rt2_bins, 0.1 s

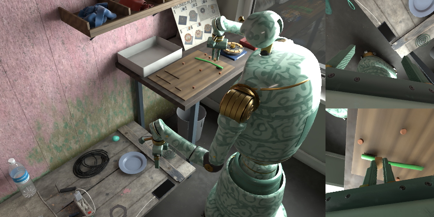R 474 -325 905, 0 0 -100, 93 36 0, 15. L 422 292 630, 0 0 -100, 47 -88 0, 110. Base. Camera -139 991 1746, 46 -60 -66, -80 -61 0

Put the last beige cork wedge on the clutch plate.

0 124 107 129 128 128 128 237 128 128 128 128 128 128 0 128 128 128
